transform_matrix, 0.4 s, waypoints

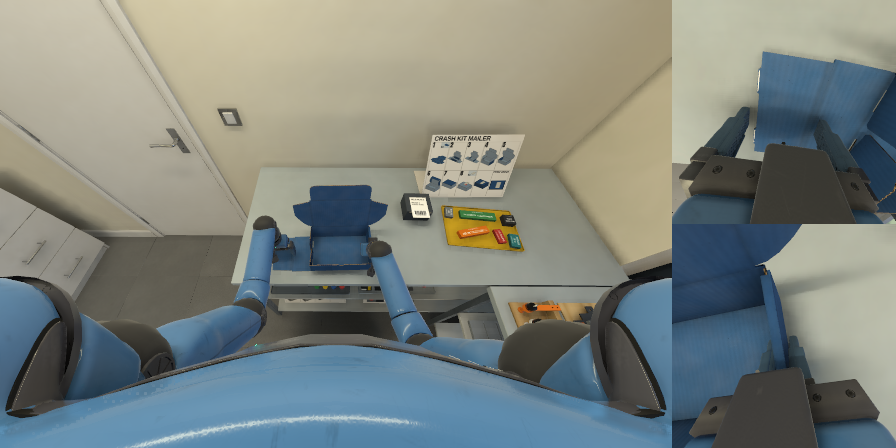R 525 -143 28, 49 1 -87, 2 -100 -1, 17. L 503 233 21, 0 -6 -100, 2 -100 6, 94. Base. Head 0 58. Camera 95 1 907, 53 0 -85, 0 -100 0
right matrix: 0.871 0.018 0.491 0.525 0.012 -1.000 0.015 -0.143 0.492 -0.007 -0.871 0.028; gripper: 0.017
left matrix: 1.000 0.024 0.004 0.503 0.024 -0.998 -0.063 0.233 0.003 0.063 -0.998 0.021; gripper: 0.094
base: 0.000 0.000 0.000
head: 0.000 1.013

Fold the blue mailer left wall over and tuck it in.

right matrix: 0.861 0.018 0.509 0.526 0.013 -1.000 0.014 -0.145 0.509 -0.006 -0.861 0.016
left matrix: 1.000 0.023 0.002 0.504 0.023 -0.998 -0.062 0.228 0.001 0.062 -0.998 0.010
